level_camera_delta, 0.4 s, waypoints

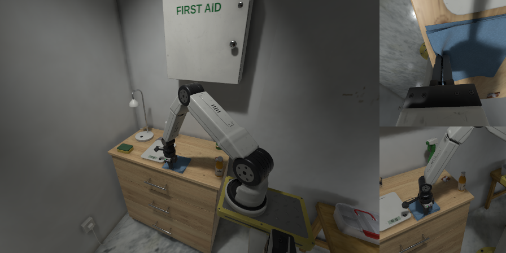R -112 638 702, 2 100 4, 38 -4 93, 2. Camera 1475, 0 46 89, 100 0 0

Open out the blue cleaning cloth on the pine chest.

R505470509496500501499
